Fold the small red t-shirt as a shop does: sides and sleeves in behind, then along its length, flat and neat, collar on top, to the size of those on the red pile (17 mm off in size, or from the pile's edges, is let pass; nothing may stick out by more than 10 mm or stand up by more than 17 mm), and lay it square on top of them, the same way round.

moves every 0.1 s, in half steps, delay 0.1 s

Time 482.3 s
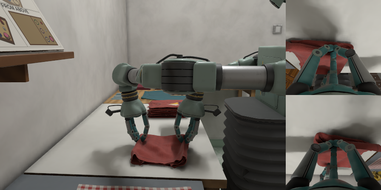C511 R536579458483598501446492416000t500494647i505503648m491507648e541537524 L494581466517598499459508591000t500505648i506497648m490495648e524516408

R504496515 L505494509
R503498517 L504496511
R503500517 L505496513
R503500517 L504496515
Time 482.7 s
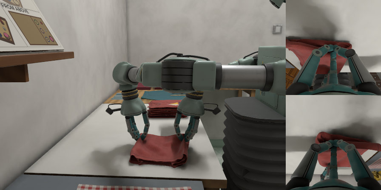C511 R537579460483598501446492416000t500494647i505503648m491507648e542537527 L494580467517599499458508591000t500505648i506497648m490495648e524516410

R504502515 L503498512
R502502514 L504500511
R503504512 L503502508
R502506510 L504504506
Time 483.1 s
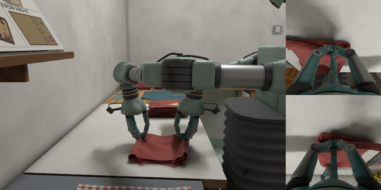C511 R537580462483598501446492416000t500494647i505503648m491507648e542538528 L495580469517598499458508591000t500505648i506497648m490495648e525516412

R503508508 L502506505
R502506505 L503506503
R503504503
hold
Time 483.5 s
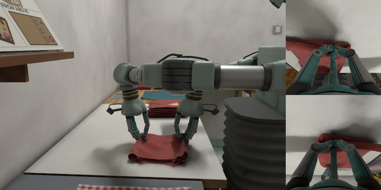C511 R537581463483598501446492416000t500494647i505503648m491507648e543539530 L495581470517598499458508591000t500505648i506497648m490495648e525517413

hold
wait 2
R500496500498500499500 L503496499498498499500
R500492500496502498500 L503494499496496498500
R499490502494504499500 L502490501495496498500
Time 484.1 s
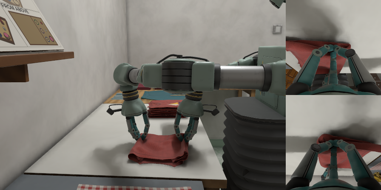C511 R537581464483598501446492416000t500494647i505503648m491507648e543539530 L495582470517598499458508591000t500505648i506497648m490495648e525517413

R497490501494506499500 L502490501493494497500
R497490501491508500500 L502490501492494494500
R496490500491508500500 L502490501492494494500
R496492500495510502500 L503492499492492492500
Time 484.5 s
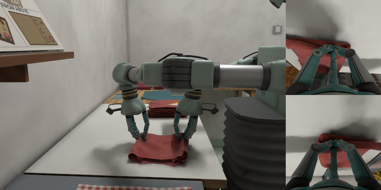C511 R537580464483599499444489418000t500494647i505503648m491507648e544540532 L495581470519598496456512589000t500505648i506497648m490494648e525516416

R496496500497510501500 L503494499495490491500
R494496499502512501500 L503496497500488491500
R494498499504514500500 L503498497502488490500
R496498498509512500500 L503498497507490490500
